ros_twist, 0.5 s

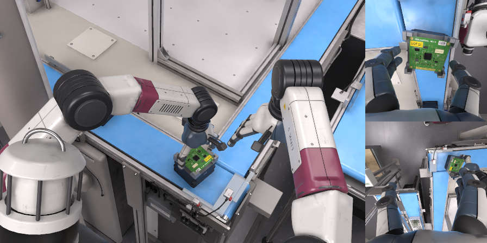R 530 -205 371, 0 0 -100, 0 100 0, 126, tips 0 -75 145, 23 74 147, 0 74 147, -23 74 147. L 592 -6 96, 2 -2 -100, -99 16 -3, 102, tips 0 60 145, 23 -59 146, 0 -59 147, -23 -102 130. Camera 22 -271 1088, 52 29 -80, 55 -83 6

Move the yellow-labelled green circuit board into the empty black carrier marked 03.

right_twist: {linear: {x: 0.000, y: 0.000, z: 0.000}, angular: {x: 0.00, y: 0.00, z: 0.00}}
right_gripper: {position: 0.126}
right_thumb: {thumb_x: 0.000, thumb_y: 0.000, thumb_z: 0.000}
right_index: {index_x: 0.000, index_y: 0.000, index_z: 0.000}
right_middle: {middle_x: 0.000, middle_y: 0.000, middle_z: 0.000}
right_ring: {ring_x: 0.000, ring_y: 0.000, ring_z: 0.000}
left_twist: {linear: {x: -0.002, y: 0.000, z: 0.155}, angular: {x: 0.00, y: 0.00, z: 0.00}}
left_gripper: {position: 0.103}
left_thumb: {thumb_x: 0.000, thumb_y: 0.000, thumb_z: 0.000}
left_index: {index_x: 0.000, index_y: 0.000, index_z: 0.000}
left_middle: {middle_x: 0.000, middle_y: 0.000, middle_z: 0.000}
left_ring: {ring_x: 0.000, ring_y: 0.000, ring_z: 0.000}
